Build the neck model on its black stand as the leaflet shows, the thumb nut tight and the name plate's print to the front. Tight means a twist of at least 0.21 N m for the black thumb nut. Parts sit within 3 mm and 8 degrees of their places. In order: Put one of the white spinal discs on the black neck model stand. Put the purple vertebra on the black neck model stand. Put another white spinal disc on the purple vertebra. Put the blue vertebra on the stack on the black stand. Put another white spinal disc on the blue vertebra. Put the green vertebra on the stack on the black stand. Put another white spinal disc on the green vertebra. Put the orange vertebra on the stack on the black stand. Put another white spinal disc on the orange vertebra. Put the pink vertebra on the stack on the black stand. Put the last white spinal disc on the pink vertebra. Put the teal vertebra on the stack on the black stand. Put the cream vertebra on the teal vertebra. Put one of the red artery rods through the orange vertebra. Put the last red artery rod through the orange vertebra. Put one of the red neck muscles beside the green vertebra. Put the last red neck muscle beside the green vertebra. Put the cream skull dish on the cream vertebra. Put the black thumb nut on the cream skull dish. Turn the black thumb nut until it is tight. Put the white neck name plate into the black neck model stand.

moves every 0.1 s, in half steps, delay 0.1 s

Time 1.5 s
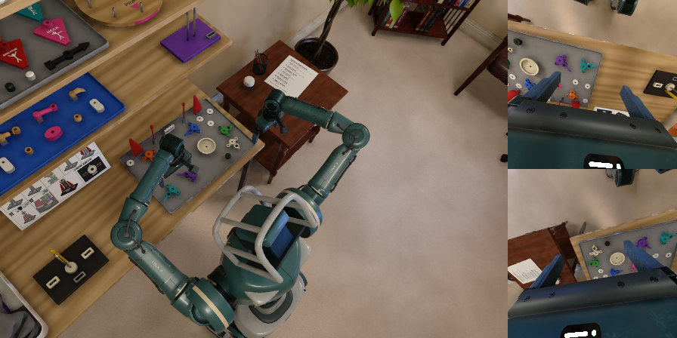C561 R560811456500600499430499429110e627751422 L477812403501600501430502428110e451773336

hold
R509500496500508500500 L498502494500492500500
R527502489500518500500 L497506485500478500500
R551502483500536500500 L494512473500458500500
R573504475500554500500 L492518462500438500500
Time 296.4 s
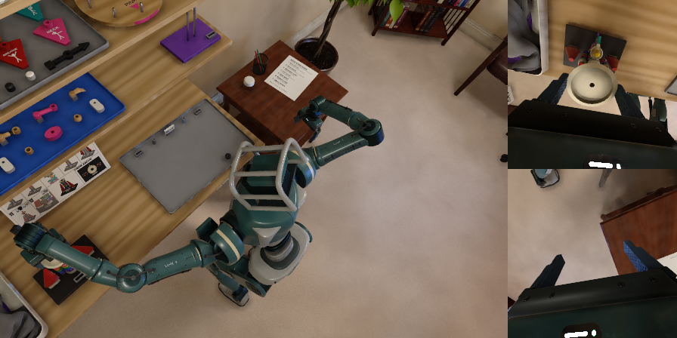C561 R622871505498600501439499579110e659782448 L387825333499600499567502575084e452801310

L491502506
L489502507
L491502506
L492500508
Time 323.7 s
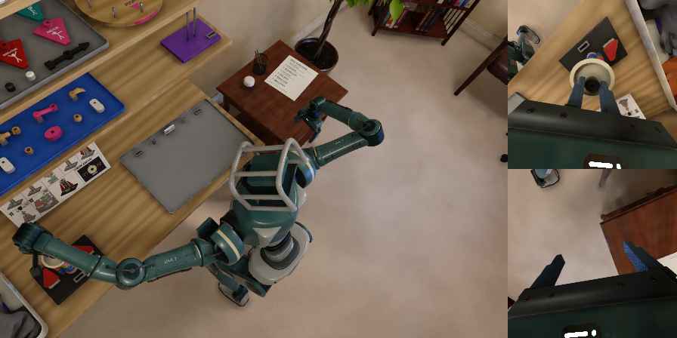C561 R622871505498600501439499579110e659782448 L382830333502600501400502505027e452799313

L496502501501546502493
L494502502501586502504
L494502502501606502500
L496502501501610502500
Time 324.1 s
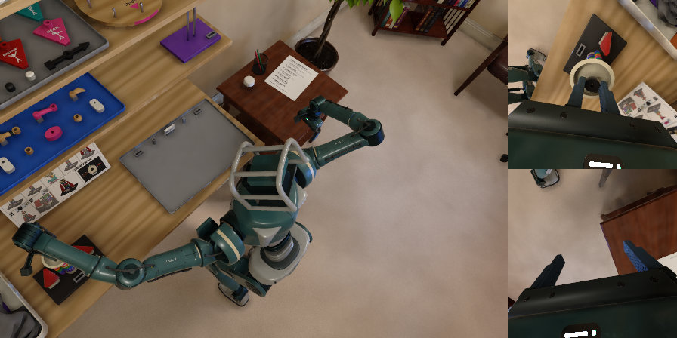C561 R622871505498600501439499579110e659782448 L382830333502600500410502544027e452799313

L496502501501612502500
L496500501501610502500
L496500501501610502500e499492502
L496500501501612502500
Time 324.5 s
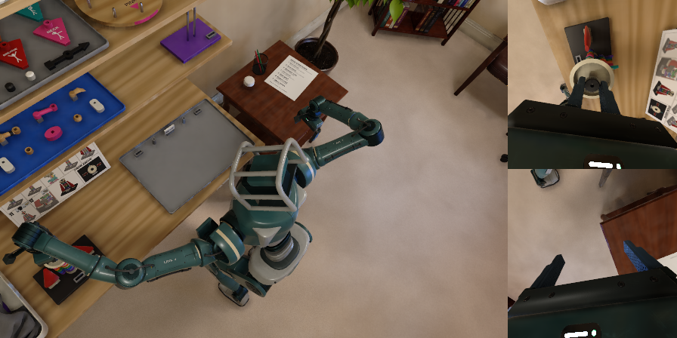C561 R622871505498600501439499579110e659782448 L382830335502600499478502598027e451799313

L496500501501612502500
L496500499500612500500
L498500499500612500500
L496500499501610502500
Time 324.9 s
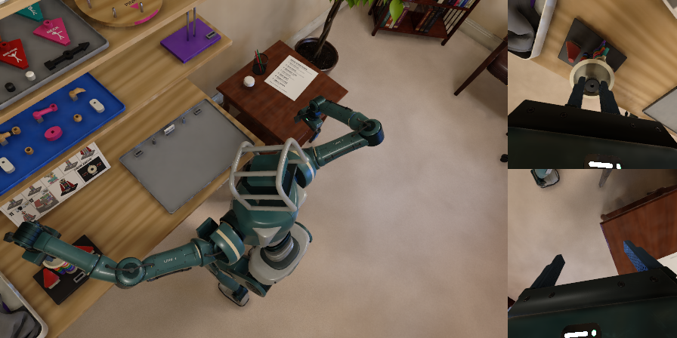C561 R622872505498600501439499579110e659782448 L384830335501600498547501588027e451799314

L495500497502610501500
L495500497501610502500
L495502497500610500500
L495502497500612500500e502492501
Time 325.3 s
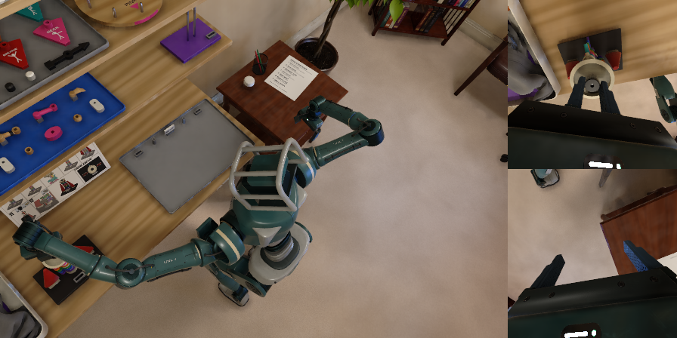C561 R622872505498600501439499579110e659782448 L385830335499600499598501519027e451800313

L495502497501612502500
L493500498501610502500
L493500496501610502500
L493500498501610502500
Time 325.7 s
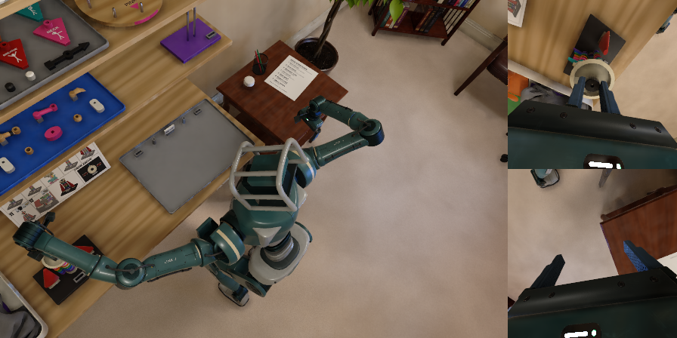C561 R622872505498600501439499579110e659782448 L386830334500600500582500443027e451800313

L493502498501610504500
L493502498501610504500
L493502498501610504500
L491502498501604502500
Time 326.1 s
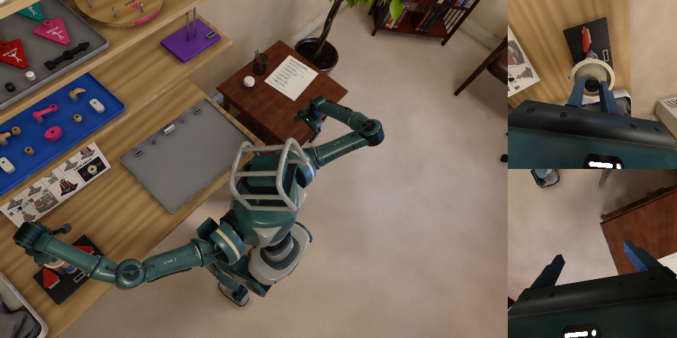C561 R622872505498600501439499579110e659782448 L385830332500600501526501403027e451800313

L491500498501566502500
L493502498499526502500
L493502498
hold
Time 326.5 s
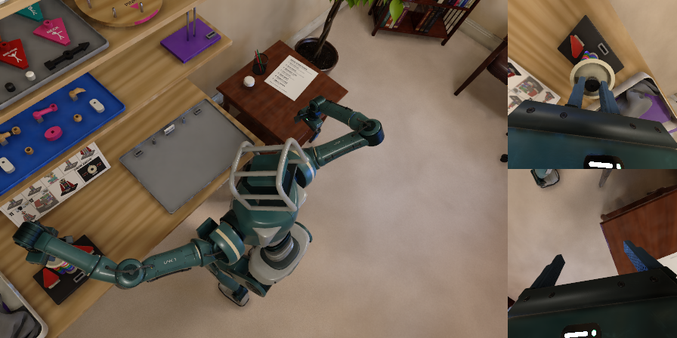C561 R622872505498600501439499579110e659782448 L385830332501600501487501401027e451801313

L498502501500500500500
hold
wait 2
L498500501500500500500
hold
